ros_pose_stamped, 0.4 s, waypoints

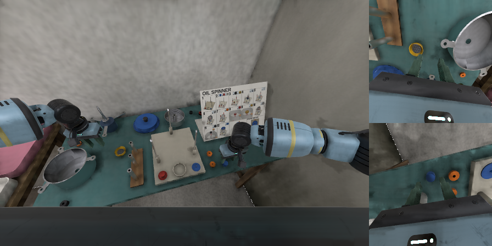R 426 -215 57, 0 -1 -100, -24 97 -1, 45. L 461 412 141, 0 -1 -100, -13 99 -1, 39. Base. Camera 145 0 634, 67 0 -74, 0 -100 0
right_pose: {position: {x: 0.4262, y: -0.2150, z: 0.0575}, orientation: {x: -0.122, y: 0.993, z: -0.003, w: 0.002}}
right_gripper: {position: 0.0452}
left_pose: {position: {x: 0.4609, y: 0.4120, z: 0.1414}, orientation: {x: 0.066, y: -0.998, z: 0.004, w: 0.000}}
left_gripper: {position: 0.0391}
base: {forward: 0.0000, left: 0.0000, turn_left: 0.000}

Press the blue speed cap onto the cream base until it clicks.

right_pose: {position: {x: 0.4262, y: -0.2152, z: 0.0576}, orientation: {x: -0.122, y: 0.993, z: -0.003, w: 0.002}}
left_pose: {position: {x: 0.4616, y: 0.4118, z: 0.1304}, orientation: {x: 0.062, y: -0.998, z: 0.000, w: 0.000}}
base: {forward: -0.0001, left: 0.0000, turn_left: 0.000}
